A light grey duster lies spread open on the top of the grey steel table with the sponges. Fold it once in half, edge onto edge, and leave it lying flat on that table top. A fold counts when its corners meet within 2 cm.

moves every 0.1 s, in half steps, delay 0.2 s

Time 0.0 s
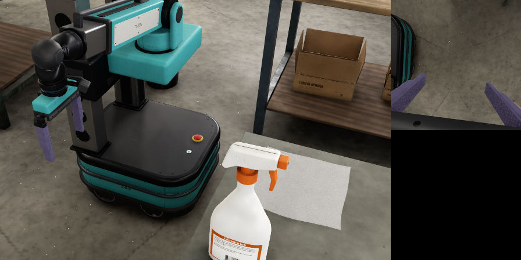C538 R415698483500600500462500407128e424633506

hold
R516494499497500500500
R540482495496500501500
R571468490491500503500
R598458486487500504500
R613454484486500505500
R618452483486500505500
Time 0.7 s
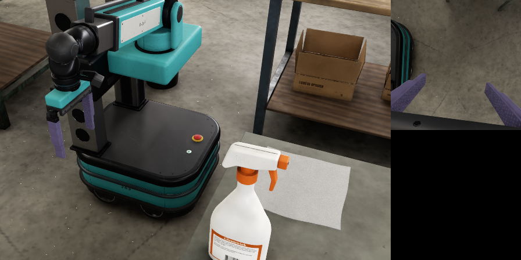C538 R428692481498600494462494408128e437628509

R618452483486498505500
R618452483486498503500
R619452482486498503500
R619454482486498503500
R619454484486498503500
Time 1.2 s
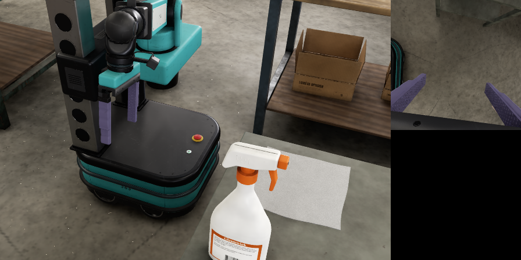C538 R460679477493598481464479409128e466619514

R618452483486500503500
R618452483486500503500
R618452483486498503500
R618450483484498504500
R618450483484498504500
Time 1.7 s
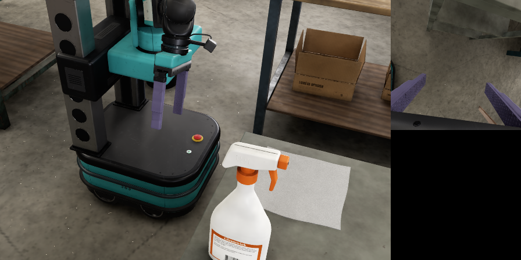C538 R495665472488594467466465413128e494610517

R619450484486498503500
R618452483486498503500
R619452482486500503500
R619452482484500501500
R619452482483498503500
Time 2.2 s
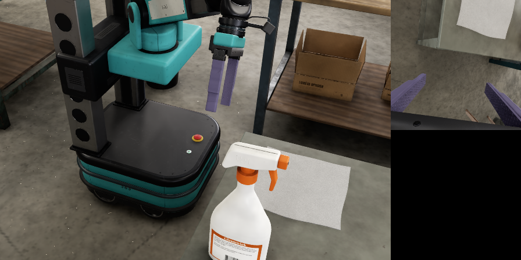C538 R527651468485588454468452419128e523602519

R619454482484498504500
R620456477484500504500
R619458473484500504500
R604464477486498503500
R579474481489498503500
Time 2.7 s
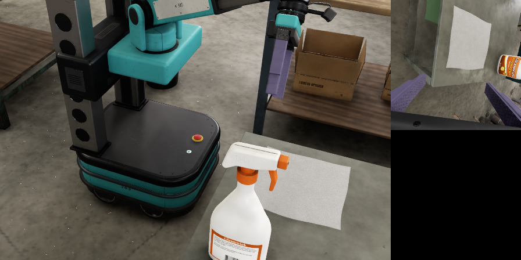C538 R555640462482580443470440426128e554595520

R547486488
R520496495
hold
R500500500
hold
